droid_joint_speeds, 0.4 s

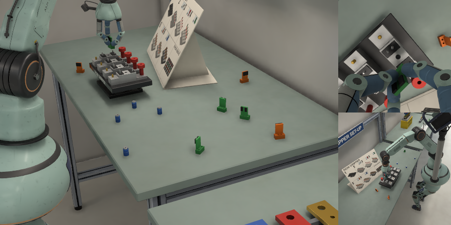R joints -48 31 84 1 59 29, 353 434 145, -7 9 -99, 95 32 -3, 10, tips 0 -3 144, 17 9 146, -15 7 144. Torso joints 285. Base. Camera -128 -1337 724, 33 84 -43, 92 -39 -6

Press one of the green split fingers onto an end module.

[0.01, 0.08, -0.11, 0.04, 0.02, 0.36, 1.00, -0.001, -0.010, 0.006, 0.007, 0.007, 0.006, -0.005, 0.006, 0.005, 0.000, 0.000, 0.000, 0.000]
